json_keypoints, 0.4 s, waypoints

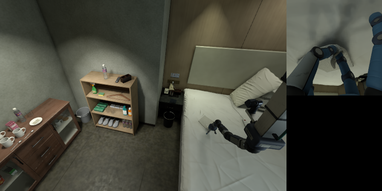R 598 27 48, 32 2 -95, 58 78 21, 0, tips 0 -4 147, 90 0 145, -1 9 151, -89 0 145. Base. Camera -727 769 1529, 79 13 -60, 16 -99 0
{"arm": {"points": [559.1, 25.1, 161.5, 591.9, 19.2, 45.8, 603.6, 34.8, 50.0], "thumb": [0.0, -4.0, 146.9], "index": [89.6, -0.1, 145.1], "middle": [-0.7, 9.5, 150.9], "ring": [-89.5, 0.0, 145.2]}, "base": [0.0, 0.0, 0.000]}

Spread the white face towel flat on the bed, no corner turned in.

{"arm": {"points": [551.1, 25.7, 153.9, 582.6, 19.6, 37.8, 594.2, 35.4, 41.9], "thumb": [0.0, 23.0, 125.9], "index": [90.3, -0.1, 144.7], "middle": [0.3, -36.5, 112.9], "ring": [-90.5, 0.0, 145.2]}, "base": [0.2, 0.0, 0.000]}
